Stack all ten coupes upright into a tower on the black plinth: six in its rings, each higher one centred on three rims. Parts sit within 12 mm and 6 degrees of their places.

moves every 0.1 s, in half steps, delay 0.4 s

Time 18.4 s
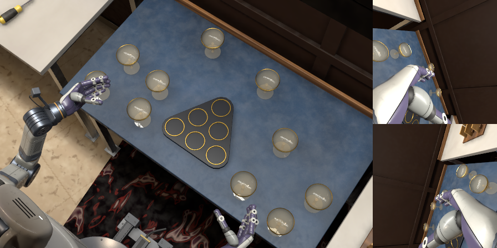C568 R519866332485486598589540520096t515488623i521606624m504606625r487607622l472604602e466935261 L417864430599487503497459409096t515512623i521394624m504394625r487393622l472396602e335934386

hold
B505500499
B516500496
B532500492
B546500488
B556501486
B558502486
B554502487
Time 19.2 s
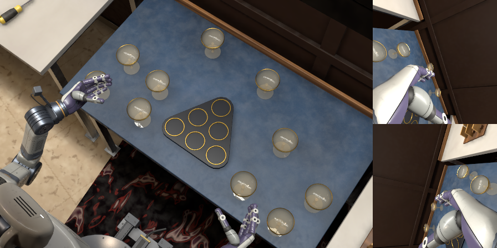C568 R523866334486485598590540519096t515488623i521606624m504606625r487607622l472604602e469935264 L422864433599487502496459409096t515512623i521394624m504394625r487393622l472396602e340934391

B544501489
B531501492
B515501496
hold
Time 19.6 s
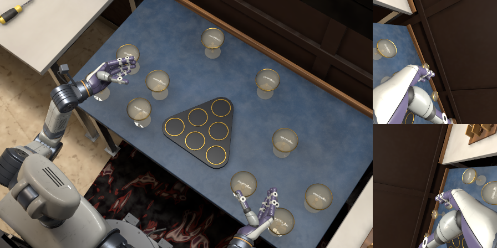C568 R539867349490486598590540515096t515488623i521606624m504606625r487607622l472604602e481935280 L442865452599487498493458409096t515512623i521394624m504394625r487393622l472396602e357934412

hold
hold
hold
hold
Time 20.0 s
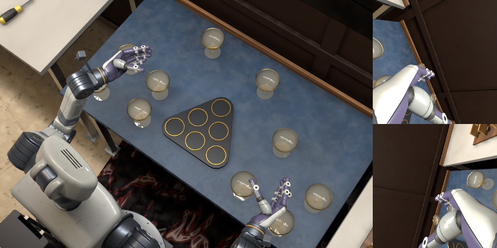C568 R545867354492486599590540514096t515488623i521606624m504606625r487607622l472604602e486935285 L450865458599488496491458410096t515512623i521394624m504394625r487393622l472396602e364934419

hold
hold
hold
hold
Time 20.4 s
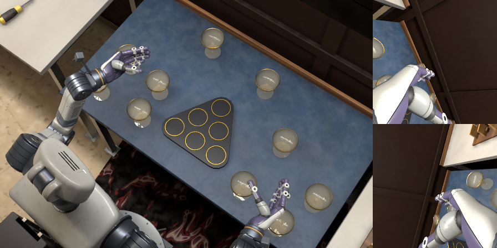C568 R544867353492486599591540514096t515488623i521606624m504606625r487607622l472604602e486935285 L449865457599487496491458409096t515512623i521394624m504394625r487393622l472396602e364934419

hold
R498498501
R496494501504498502500
R491488504511494505500e500498493
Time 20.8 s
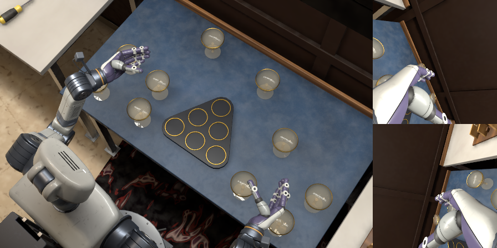C568 R544867353492485599591540514096t515488623i521606624m504606625r487607622l472604602e486935285 L449864457599487496491459409096t515512623i521394624m504394625r487393622l472396602e364934419

R486480505517492510500e500496486
R480472507523488516500e501494480
R474464508528484519500e501494480
R469458507533480526500e501492477
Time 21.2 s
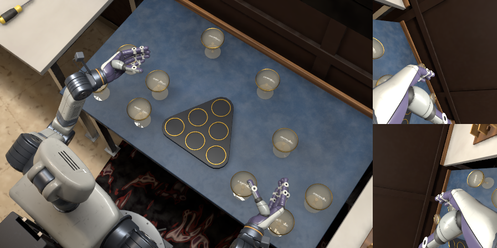C568 R543865353490482598590541516096t515488623i521606624m504606625r487607622l472604602e486935285 L449864457599487496491459409096t515512623i521394624m504394625r487393622l472396602e364934419

R465450505537476532500e503490473
R462446502542470539500e503488469
R462442497545466547500e503488466
R464442491546462556500e502486464
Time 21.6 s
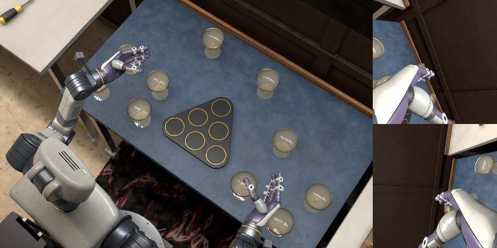C568 R539859354485466593583547531096t515488623i521606624m504606625r487607622l472604602e486935281 L449864457599487496491459409096t515512623i521394624m504394625r487393622l472396602e364934419

R468440486547456564500e501484463
R476440483549452573500e503480462
R485444479547448582500e504478461
R497452478546444590500e503478459
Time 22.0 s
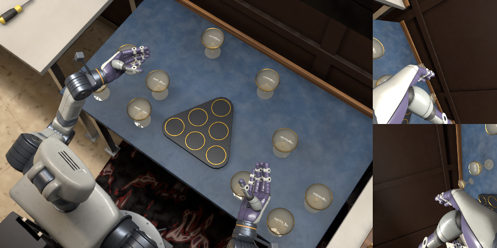C568 R531845353483432571553555565096t515488623i521606624m504606625r487607622l472604602e487931274 L449865457599487496491459409096t515512623i521394624m504394625r487393622l472396602e364934419

R510460479546442597500e504476461
R521470481543438604500e504474461
R534484486540436609500e505472462
R544500494539436615500e506470464
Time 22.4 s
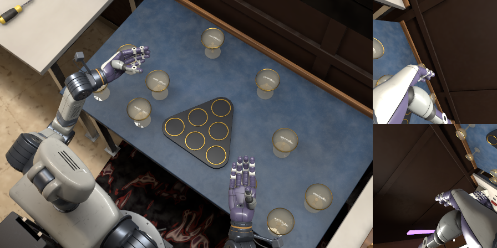C568 R528833348509410543496542590096t515488623i521606624m504606625r487607622l472604602e488927265 L449865457599487496491459409096t515512623i521394624m504394625r487393622l472396602e364934419

R550518502536438621500
R550534512534440622500
R550550519534442625500
R544566525531448625500
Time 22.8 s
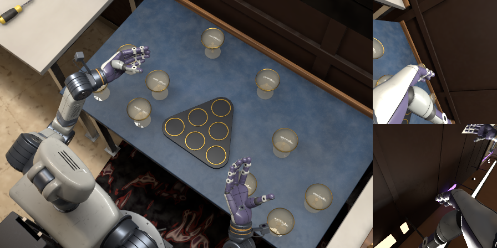C568 R536829345559426533442490581096t515488623i521606624m504606625r487607622l472604602e489921257 L449864457599487496491459409096t515512623i521394624m504394625r487393622l472396602e364934419

R536580531527454625500
R526590533524462625500
R515598531520470623500e512462475
R503604529518476619500e512460475
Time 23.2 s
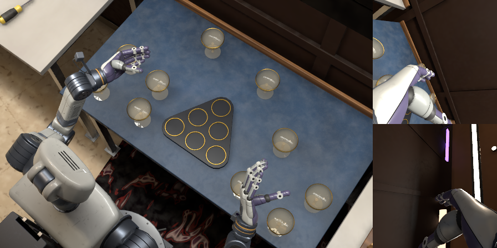C568 R547841349583482552454425548096t515488623i521606624m504606625r487607622l472604602e491914251 L449864457599487496491459409096t515512623i521394624m504394625r487393622l472396602e364934419

R492604527514482615500e511462478
R482602523511490610500e512466482
R474598516505496601500e511466485
R468592510501500592500e511470488
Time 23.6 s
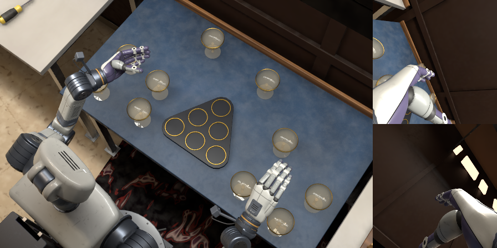C568 R550862356559537571521407531096t515488623i521606624m504606625r487607622l472604602e493907245 L449864457599487496491459409096t515512623i521394624m504394625r487393622l472396602e364934419

R465584505497502583500e512472489
R462574502495504574500e511474492
R464562498493506563500e510478493
R469550497492506552500e510480493
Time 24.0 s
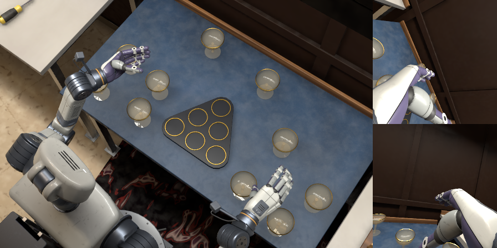C568 R544883360519562576577442528096t515488623i521606624m504606625r487607622l472604602e495901242 L449864457599487496491459409096t515512623i521394624m504394625r487393622l472396602e364934419

R473540497494504541500e507484495
R478530496495504531500e505488497
R485520496495502521500e503492498
R493510497497502509500e504494499
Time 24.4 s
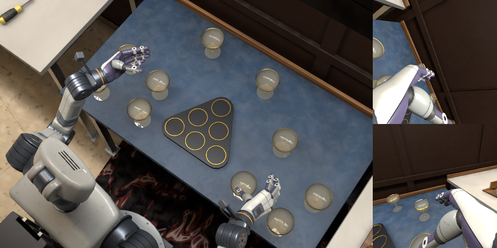C568 R536896360494567574594480526096t515488623i521606624m504606625r487607622l472604602e496898241 L449864457599487496491459409096t515512623i521394624m504394625r487393622l472396602e364934419

Re502498499
R500500500500500500500
hold
hold
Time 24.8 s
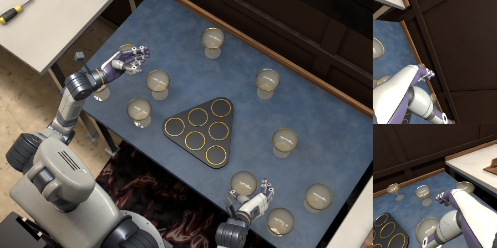C568 R532901359482567572597500524096t515488623i521606624m504606625r487607622l472604602e497895241 L449864457599487496491459409096t515512623i521394624m504394625r487393622l472396602e364934419

R500502500 L496510498503502505500
R500506500 L491520494505506511500
R500512500497500500500 L483536490511510519500
R500518500 L475550486516514526500
R501522502 L471558483519516528500
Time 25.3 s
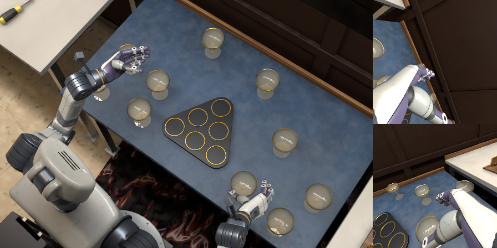C568 R532901359482567572597500524096t515488623i521606624m504606625r487607622l472604602e497895241 L449865457599487496491459409096t515512623i521394624m504394625r487393622l472396602e363934419

R501524502 L470560482521518530500
R502518499499500498500 L471558483522520528500
R502514496 L472558485523522530500
R501508494 L472558485522522528500
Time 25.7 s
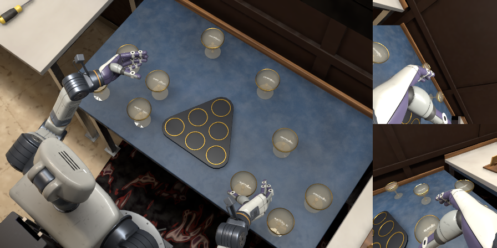C568 R532904359482568571597500524096t515488623i521606624m504606625r487607622l472604602e497895240 L446871455599500490490464407096t515512623i521394624m504394625r487393622l472396602e354933419

R501508494 L472556485522520528500
R499510496 L475556486523522526500
R498516501501500502500 L475556486524522524500
R498520504 L476558487524524524500
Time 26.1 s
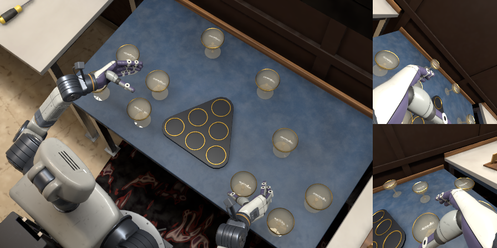C568 R532908358483568571597500524096t515488623i521606624m504606625r487607622l472604602e495897240 L439886451594525477482477404096t515512623i521394624m504394625r487393622l472396602e333928416

R499520506503500500500 L479558488524524524500
R498514504 L485558489523524523500
R500510503 L488556486522522521500
L493546490518518519500
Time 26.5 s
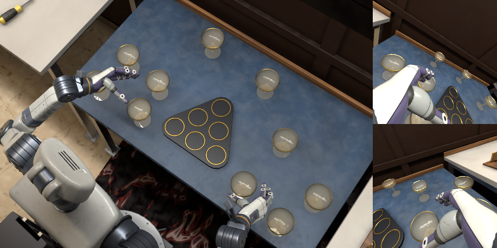C568 R532910358482568571597500524096t515488623i521606624m504606625r487607622l472604602e493898240 L433898447584545469471489405096t515512623i521394624m504394625r487393622l472396602e321922414

L497532492512514514500
L500516497507508507500
L500506497
hold
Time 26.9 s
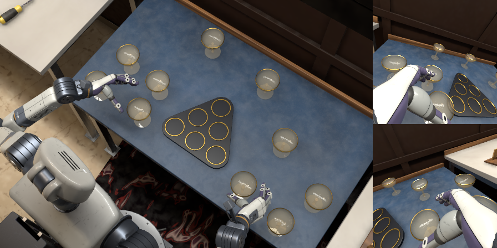C568 R532913359482567572597500524096t515488623i521606624m504606625r487607622l472604602e493899240 L430909445572561466459497409096t515512623i521394624m504394625r487393622l472396602e315918414

hold
hold
L508510497
L513522494
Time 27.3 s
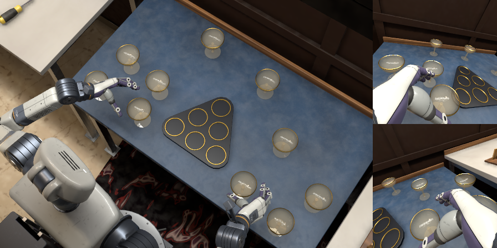C568 R532913359482567572597500524096t515488623i521606624m504606625r487607622l472604602e493900240 L430913444565567465453500412096t515512623i521394624m504394625r487393622l472396602e314916415

L521536488
L524544486
L527546486
L524542488
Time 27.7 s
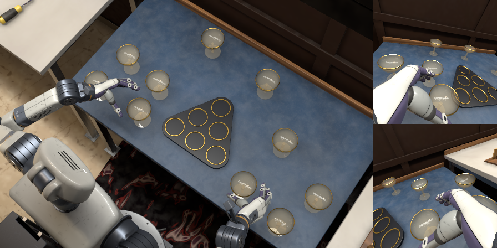C568 R532913359482567572597500524096t515488623i521606624m504606625r487607622l472604602e493900240 L431915443565567465453500412096t515512623i521394624m504394625r487393622l472396602e314916415

L518532490
L511520495
L505510497
L502504499
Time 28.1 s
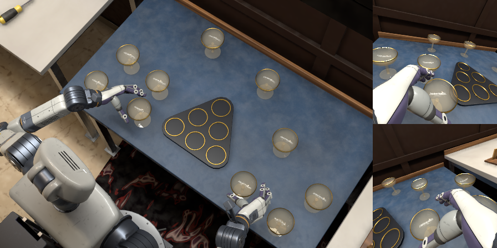C568 R532913359482567572597500524096t515488623i521606624m504606625r487607622l472604602e493900240 L435923441565567465453500412096t515512623i521394624m504394625r487393622l472396602e318921412

hold
Lt500495501m500506500r500506500l500504502
Lt500489501m500512500r500512500l500509505
Lt500487501m500512500r500512500l500507504
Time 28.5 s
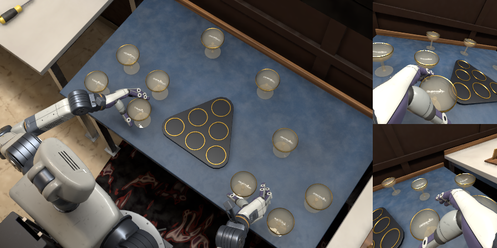C568 R532913359482567572597500524096t515488623i521606624m504606625r487607622l472604602e493900240 L437927440566567465453500412096t515512623i521394624m504394625r487393622l472396602e320924410

Lt500488500m500512500r500512500l501506503
Lt500495500m500512500r500512500l501510503
Lt500497501i500504502m500499500r500497500l500499500
Lt500492501i500507502m500499500
Lt500486501m500500499
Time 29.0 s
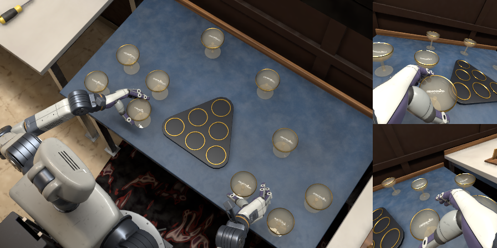C568 R532913359482567572597500524096t515488623i521606624m504606625r487607622l472604602e493900240 L437927440566567465453500412085t515500624i521394624m504406625r488406622l472404606e320924410

L500498500m500503500
L502490499t500486500i499506502m500507500r500502500l500501500
L505480497i499508502r500503500
L515464487t501488500
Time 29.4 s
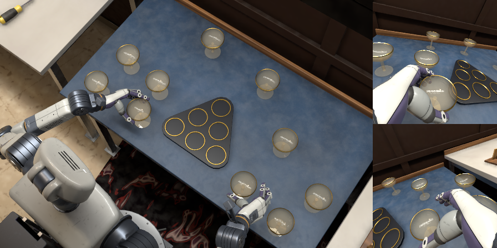C568 R532913359482567572597500524096t515488623i521606624m504606625r487607622l472604602e493900240 L437927440565567465453500412082t515499625i521397625m504407625r487407622l472405607e320924410

L531450474
L552444463
L574444463i500505502
L594456474
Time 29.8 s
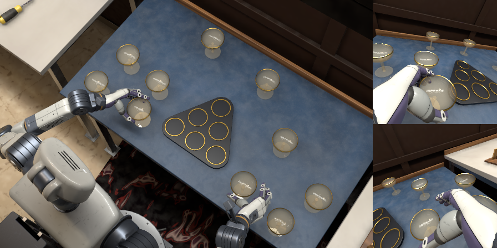C568 R532913359482567572597500524096t515488623i521606624m504606625r487607622l472604602e493900240 L438924439565567465453500412080t515497624i521397625m503408625r488407622l473409609e322925411

L605470490
L612486507
L610496521
L607504530
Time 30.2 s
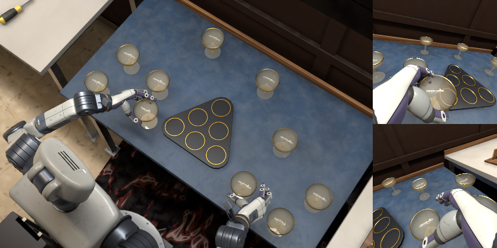C568 R532913359482567572597500524096t515488623i521606624m504606625r487607622l472604602e493900240 L447915433566567465453500412080t515497624i521397625m503408625r488408622l473410609e335929417

L606508536
L608510539
L607512542
L606514540
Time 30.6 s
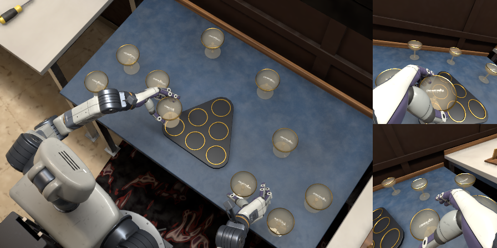C568 R532913359482567572597500524096t515488623i521606624m504606625r487607622l472604602e493900240 L469911434565567465453500412081t515498624i521396625m503408625r488408622l473410609e360931423

L602516538e571464518
L589518533e554458528
L570518527e538460530
L545520520t500486500i499508502m501504499e521474520
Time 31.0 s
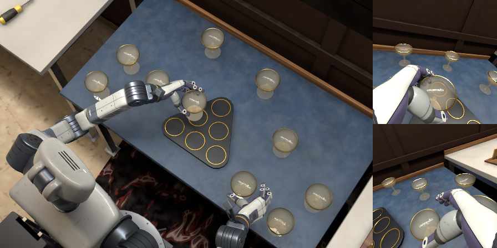C568 R532913359482567572597500524096t515488623i521606624m504606625r487607622l472604602e493900240 L493913442565567465452500412081t515498624i521396625m503408625r488408622l473410609e384927425

L524518513e506484513
L507512507e497494507
hold
Li499506502m501506500
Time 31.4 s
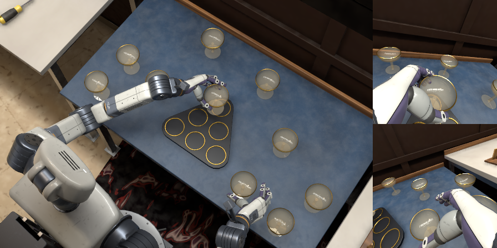C568 R532913359482567572597500524096t515488623i521606624m504606625r487607622l472604602e493900240 L509916447565567465452500412081t515498624i521396625m503408625r488408622l473409609e392921430

hold
hold
R497510507 L498504501
R496522515 L500510503499500498500
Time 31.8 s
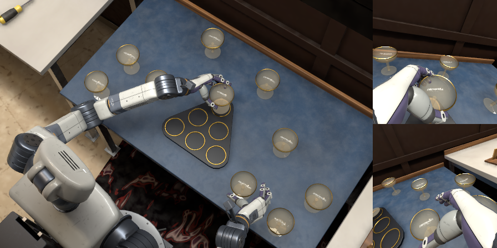C568 R532913359482567572597500524096t515488623i521606624m504606625r487607622l472604602e492899240 L512918449566567465453500412081t515497624i521395624m504408625r488408622l473409609e393918432

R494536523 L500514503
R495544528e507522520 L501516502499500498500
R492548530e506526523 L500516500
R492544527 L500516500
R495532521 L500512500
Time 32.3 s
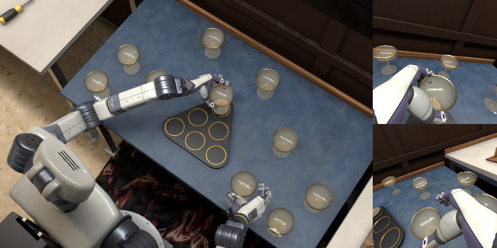C568 R531917361482567572597500524096t515488623i521606624m504606625r487607622l472604602e493902242 L512920449566566465453500412081t515498624i521395625m504408625r488408622l473409609e392919431

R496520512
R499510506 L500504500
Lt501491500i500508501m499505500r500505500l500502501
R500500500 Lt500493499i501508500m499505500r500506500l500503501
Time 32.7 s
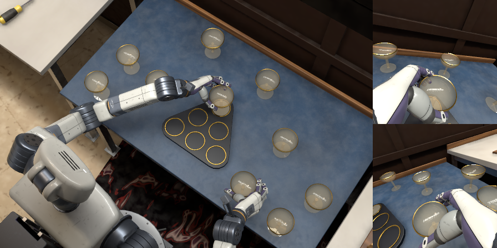C568 R530925367482567572597500524096t515488623i521606624m504606625r487607622l472604602e494907246 L512923449566566465453500412080t514497624i521395625m504408625r488408622l473409608e391920430

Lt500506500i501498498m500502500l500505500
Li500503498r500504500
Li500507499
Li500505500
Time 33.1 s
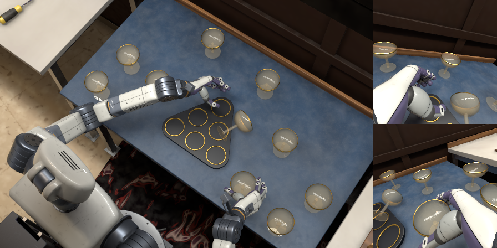C568 R530927367482567572597500524096t515488623i521606624m504606625r487607622l472604602e493908247 L512923449566566465453500412056t516482624i520407627m504415625r488411622l473410609e391920430

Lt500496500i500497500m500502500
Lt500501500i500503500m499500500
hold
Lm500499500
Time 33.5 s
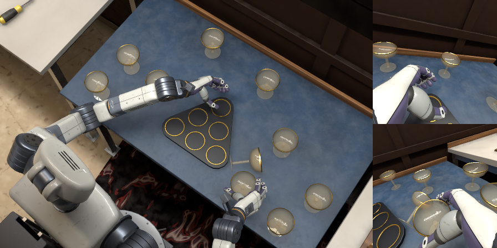C568 R530927367482567572597500524096t515488623i521606624m504606625r487607622l472604602e493908247 L512923449566566465453500412059t515489624i521413625m504416625r488416622l473415609e391920430

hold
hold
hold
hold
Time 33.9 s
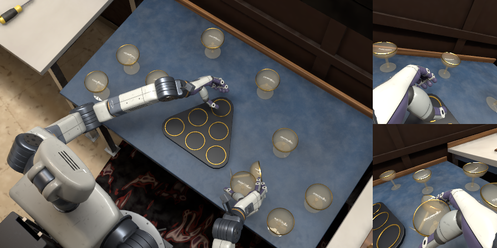C568 R530927367482567572597500524096t515488623i521606624m504606625r487607622l472604602e493908247 L512923449566566465453500412058t515489624i521416626m504417625r488416622l473415609e391920430

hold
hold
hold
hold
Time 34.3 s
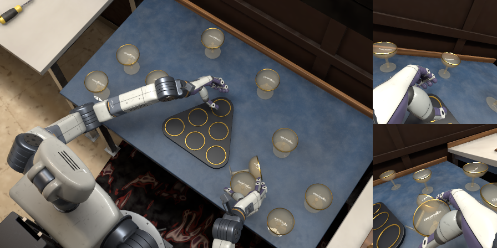C568 R530927367482567572597500524096t515488623i521606624m504606625r487607622l472604602e493908247 L512923449566566465453500412058t515490624i521416626m504416625r488416622l473415609e391920430

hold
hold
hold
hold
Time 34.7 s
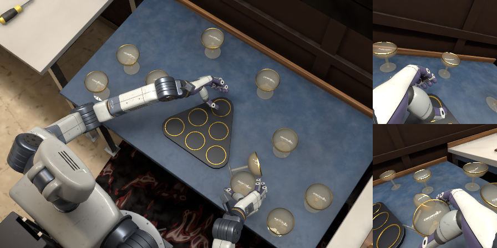C568 R530927367482567572597500524096t515488623i521606624m504606625r487607622l472604602e493908247 L512923449566566465453500412058t515490624i521416626m504416625r488416622l473415609e391920430

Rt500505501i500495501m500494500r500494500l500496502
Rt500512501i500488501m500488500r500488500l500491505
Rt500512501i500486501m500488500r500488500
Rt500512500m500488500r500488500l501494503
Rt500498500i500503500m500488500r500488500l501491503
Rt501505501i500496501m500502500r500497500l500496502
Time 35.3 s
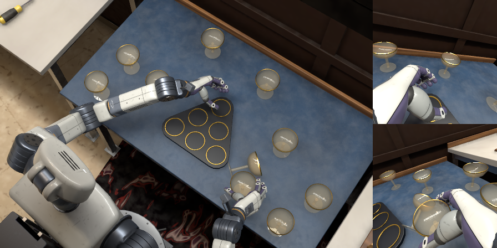C568 R530927367482567572597500524096t515491624i521602625m504602625r488603622l472602604e493908247 L512923449566566465453500412058t515490624i521416626m504416625r488416622l473415609e391920430

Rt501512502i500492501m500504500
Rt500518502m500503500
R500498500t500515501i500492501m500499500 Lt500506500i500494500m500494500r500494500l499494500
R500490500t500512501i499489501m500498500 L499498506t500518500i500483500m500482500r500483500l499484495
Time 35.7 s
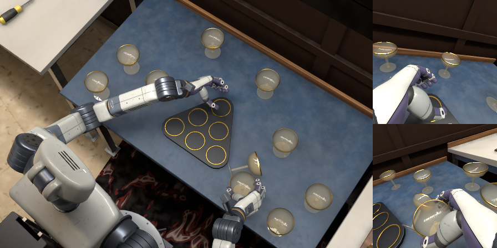C568 R530927367482567572597500524082t515496624i521597625m504589626r488586622l473590609e493908247 L512923449566566465453500412058t515490624i521416626m504416625r488416622l473415609e391920430

R500476500 L499496513t500520499i500482499m500480500r500480500l499484493
R502452499t502511501 L501490526500498500500t500515498i500489499m500485500l501492496
R503430500500498500500 L506484537500496500500i500494499r500493499l500494497
R499414516500496500500e555454513 L511472551500496500500
